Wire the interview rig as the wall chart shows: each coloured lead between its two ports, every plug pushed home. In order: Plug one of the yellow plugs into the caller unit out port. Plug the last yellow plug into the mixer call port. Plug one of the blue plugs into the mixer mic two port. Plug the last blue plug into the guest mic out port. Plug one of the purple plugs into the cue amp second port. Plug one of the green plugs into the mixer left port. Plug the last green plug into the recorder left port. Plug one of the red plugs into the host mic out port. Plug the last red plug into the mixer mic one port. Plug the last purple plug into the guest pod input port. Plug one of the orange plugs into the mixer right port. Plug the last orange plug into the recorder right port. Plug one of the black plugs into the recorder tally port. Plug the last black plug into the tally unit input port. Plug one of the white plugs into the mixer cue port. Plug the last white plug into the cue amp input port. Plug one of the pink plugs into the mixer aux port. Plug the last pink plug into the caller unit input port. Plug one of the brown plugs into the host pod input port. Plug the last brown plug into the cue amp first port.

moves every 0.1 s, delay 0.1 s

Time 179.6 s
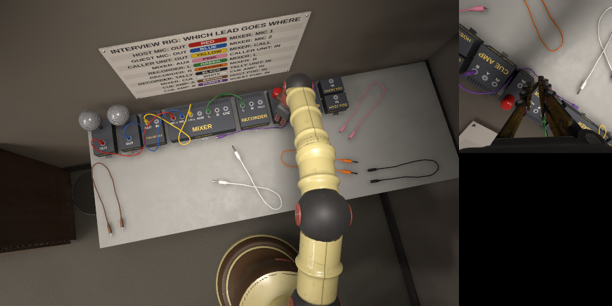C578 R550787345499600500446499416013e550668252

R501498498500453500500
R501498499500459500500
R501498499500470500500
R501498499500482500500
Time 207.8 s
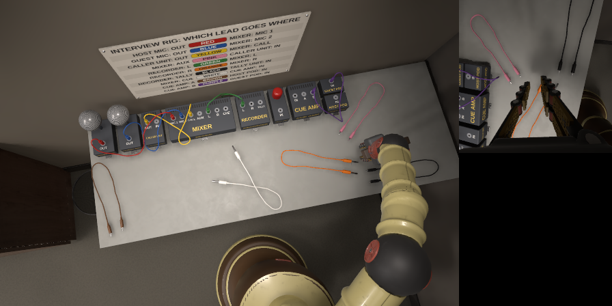C578 R627793313512598515536509407026e580658229

R502517490489503503500
R501515495492503502500
R500508498496511502500
R500502499500523501500
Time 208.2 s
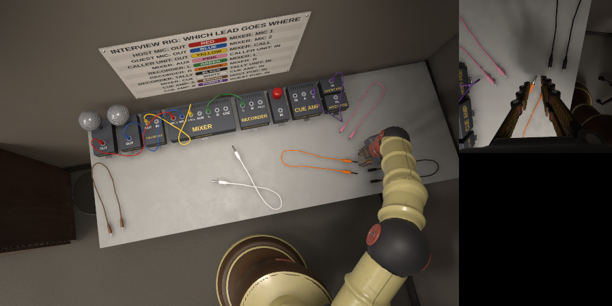C578 R628801310507600499526497403026e585665237

R499498499502535499500
R498498498503544499500
R499498499504549499500
R500498500504550499500
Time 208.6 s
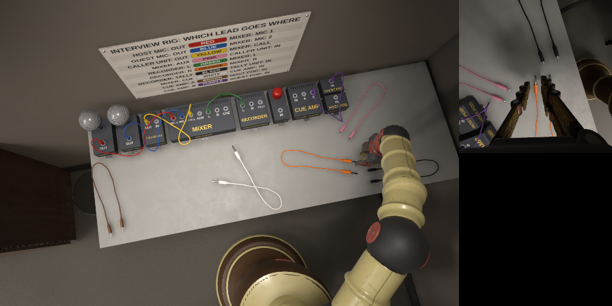C578 R628801310507600498474500403026e585666237

R499498500504550499500
R499499500504550499500
R499498499504550499500
R500498499504550499500
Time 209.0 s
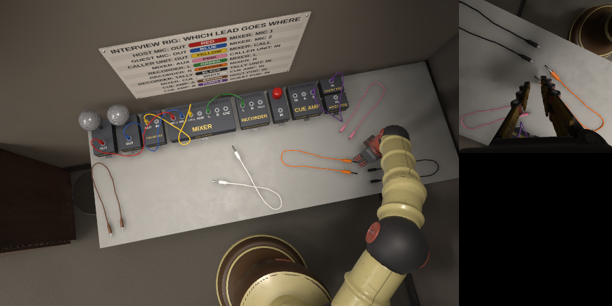C578 R628801310507600499416506447026e585666237

R500498499504550499500
R499499499504550500500
R499499499504550500500
R499498499504550499500
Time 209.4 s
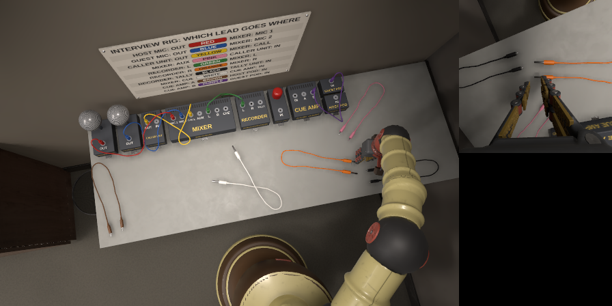C578 R628801310507600499402507519026e585666237

R499498499504550499500
R499498499504550499500
R499498499504550500500
R499498499504550500500
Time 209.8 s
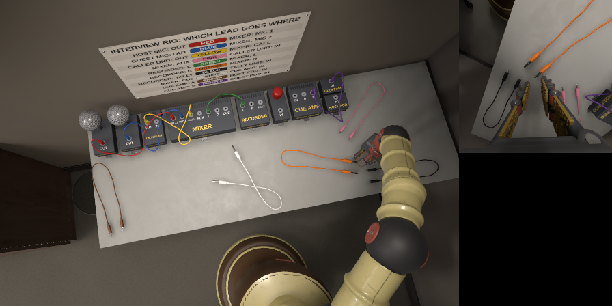C578 R628801310508600499441505581026e585666237

R499498499504547499500
R499499500503542499500
R498498500502531500500
R499498499502519500500
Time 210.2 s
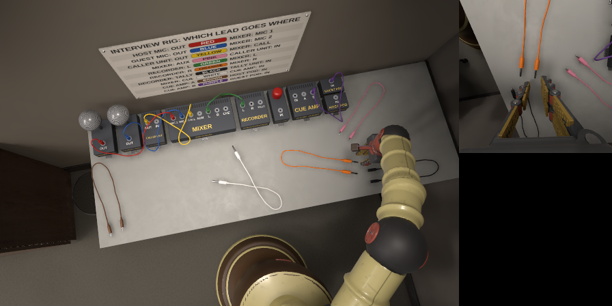C578 R628801310508600499503501600026e585667237

R500498499501509500500
R499498499500503500500
hold
Re505490511
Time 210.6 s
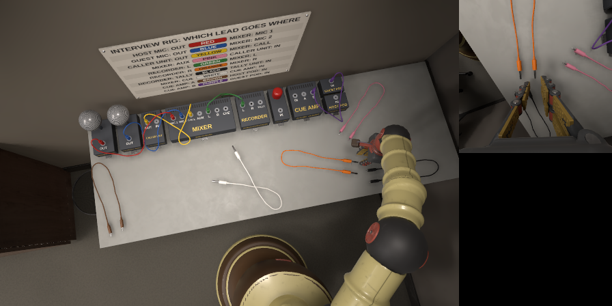C578 R628801310508600499516500599026e585667237

hold
hold
R491505500
R483513501
R478519501
